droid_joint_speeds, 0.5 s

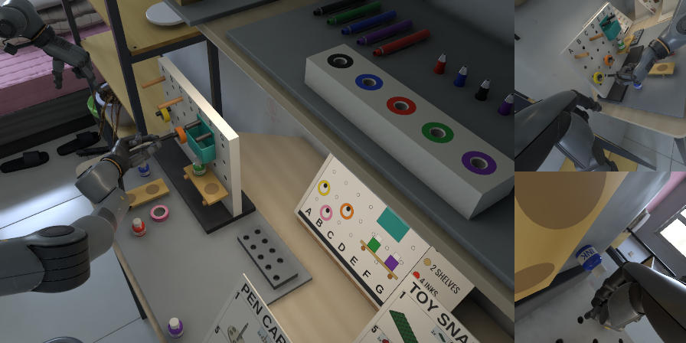R joints 74 20 -104 74 -42 -34 30, 626 189 92, 99 17 0, -16 93 -34, 1, tips 17 37 123, 24 52 124, 6 58 125, -14 43 56. L joints 109 117 -119 122 106 -40 -14, 493 399 185, 0 0 -100, -87 50 0, 71, tips 17 13 122, 29 -105 124, 6 -44 75, -13 -40 66. Torso joints 731. Camera 476 -727 921, 30 62 -73, 90 -44 0

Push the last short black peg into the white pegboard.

[-0.02, -0.02, 0.03, -0.11, -0.08, 0.08, 0.08, 1.00, 0.000, 0.000, 0.000, 0.000, 0.000, 0.000, 0.000, 0.000, 0.000, 0.000, 0.000, 0.000, 0.00, 0.00, 0.00, 0.00, 0.00, 0.00, 0.00, 0.27, 0.000, 0.000, 0.000, 0.000, 0.000, 0.000, 0.000, 0.000, 0.000, 0.000, 0.000, 0.000, 0.000]
